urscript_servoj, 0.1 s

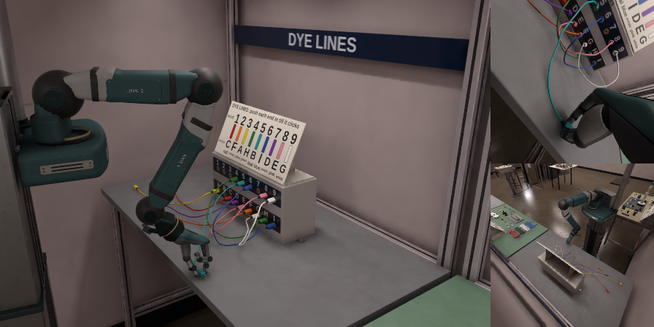R joints 10 83 129 -73 -29, 365 -57 16, 7 -30 -95, 98 22 0, 2, tips 16 34 124, 16 60 125, 7 44 68. Torso joints 904. Base. Camera 89 -1151 737, 34 88 -34, 93 -36 -1
servoj([0.1743, 1.4560, 2.2428, -1.2688, -0.4986])
rq_move(249)
set_thumb([0.016, 0.034, 0.124])
set_index([0.016, 0.060, 0.125])
set_middle([0.007, 0.044, 0.068])
set_torso([0.904])
set_base([0.000, 0.000, 0.0000])

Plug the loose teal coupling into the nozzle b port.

servoj([0.1603, 1.5185, 2.2306, -1.4027, -0.7268])
rq_move(253)
set_thumb([0.015, 0.039, 0.123])
set_index([0.016, 0.055, 0.124])
set_middle([0.006, 0.044, 0.068])
set_base([0.000, 0.000, 0.0001])
